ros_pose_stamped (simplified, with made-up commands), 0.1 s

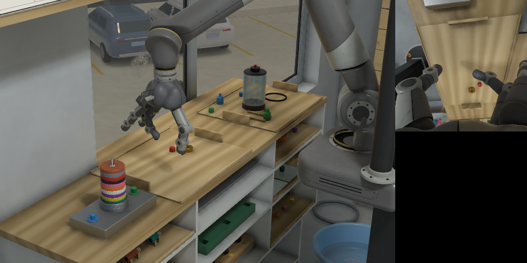R 479 296 107, 0 0 -100, 99 -12 0, 68, tips 0 -56 176, 30 124 157, 0 35 164, -30 120 161. Base. Camera -487 1555 812, 52 -76 -39, -82 -57 1
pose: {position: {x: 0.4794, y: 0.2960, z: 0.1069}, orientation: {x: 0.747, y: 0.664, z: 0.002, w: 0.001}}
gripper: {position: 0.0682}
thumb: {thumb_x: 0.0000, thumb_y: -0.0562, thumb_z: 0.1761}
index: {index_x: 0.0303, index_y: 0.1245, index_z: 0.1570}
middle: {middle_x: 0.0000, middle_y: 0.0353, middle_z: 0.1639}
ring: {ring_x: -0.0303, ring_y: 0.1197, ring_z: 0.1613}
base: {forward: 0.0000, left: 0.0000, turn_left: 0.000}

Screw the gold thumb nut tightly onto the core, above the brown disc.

pose: {position: {x: 0.4899, y: 0.2454, z: 0.0936}, orientation: {x: 0.748, y: 0.664, z: 0.001, w: 0.002}}
gripper: {position: 0.0572}
thumb: {thumb_x: 0.0000, thumb_y: -0.0457, thumb_z: 0.1716}
index: {index_x: 0.0303, index_y: 0.1252, index_z: 0.1564}
middle: {middle_x: 0.0000, middle_y: 0.0324, middle_z: 0.1605}
ring: {ring_x: -0.0303, ring_y: 0.1247, ring_z: 0.1571}
